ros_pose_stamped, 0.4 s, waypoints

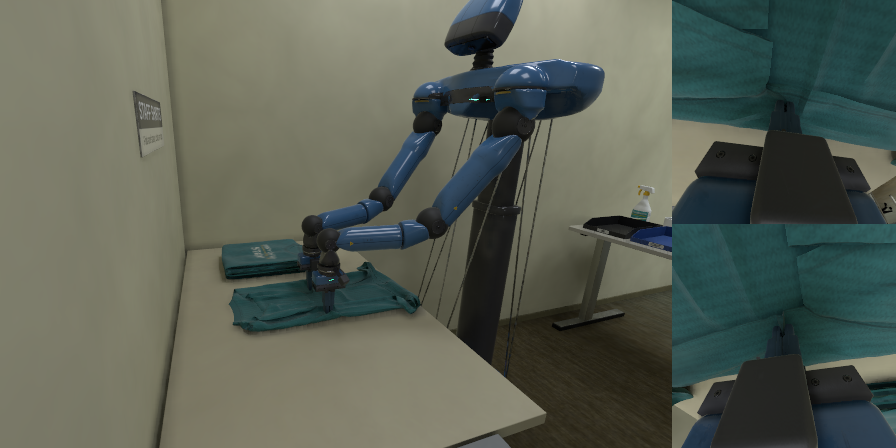R 605 -68 21, 1 0 -100, 100 0 1, 5. L 600 103 22, 0 0 -100, -100 0 0, 2. Base. Camera 926 1026 571, -34 -90 -27, -94 34 3
right_pose: {position: {x: 0.6045, y: -0.0679, z: 0.0207}, orientation: {x: 0.707, y: 0.707, z: 0.002, w: 0.002}}
right_gripper: {position: 0.0045}
left_pose: {position: {x: 0.6005, y: 0.1027, z: 0.0219}, orientation: {x: -0.707, y: 0.708, z: 0.002, w: 0.000}}
left_gripper: {position: 0.0019}
base: {forward: 0.0000, left: 0.0000, turn_left: 0.000}

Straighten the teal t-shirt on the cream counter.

right_pose: {position: {x: 0.6054, y: -0.0678, z: 0.0310}, orientation: {x: 0.708, y: 0.706, z: 0.002, w: 0.001}}
right_gripper: {position: 0.0000}
left_pose: {position: {x: 0.5998, y: 0.1024, z: 0.0320}, orientation: {x: -0.707, y: 0.707, z: 0.002, w: 0.000}}
left_gripper: {position: 0.0000}
base: {forward: -0.0001, left: 0.0000, turn_left: 0.000}
